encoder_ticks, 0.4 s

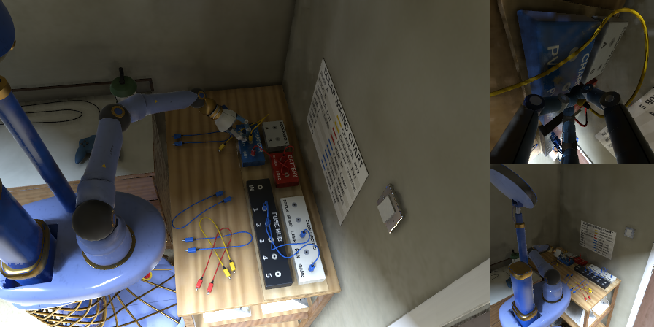R joints -87 83 -64 67 18 44 83, 556 416 853, 72 -30 -63, 56 -30 78, 0, tips 0 -1 140, 11 0 145, -11 -1 145. Torso joints 530. Base. Camera 350 -536 2098, 12 55 -83, 99 -15 4
1060,2993,1318,2813,2252,2553,2992,0,0,-1,140,11,0,145,-11,-1,145,530,0,0,2048

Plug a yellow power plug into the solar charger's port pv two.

1062,3003,1321,2810,2254,2549,2998,7,0,4,137,-13,-8,129,14,-7,129,530,0,0,2048
